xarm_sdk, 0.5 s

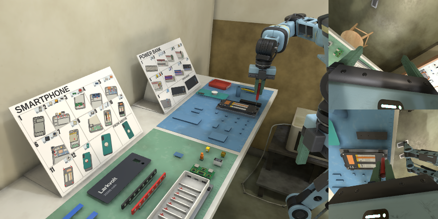R 294 -324 925, 0 0 -100, -99 12 0, 11. L 290 389 1041, 0 0 -100, -25 97 0, 110. Base. Camera 529 855 1418, 16 -87 -46, -98 -17 0
right.set_servo_cartesian([294.1, -324.3, 925.2, 179.8, -0.2, -97.1])
right.set_gripper_position(88)
left.set_servo_cartesian([289.9, 389.5, 1041.0, 179.9, -0.1, -165.2])
left.set_gripper_position(850)
base.move(0.0, 0.0, 0.0)

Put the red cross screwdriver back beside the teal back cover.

right.set_servo_cartesian([321.5, -323.4, 925.9, 179.9, -0.2, -75.3])
right.set_gripper_position(29)
left.set_servo_cartesian([290.0, 389.2, 1040.8, 179.9, -0.2, -165.2])
base.move(0.0, -0.1, 0.0)
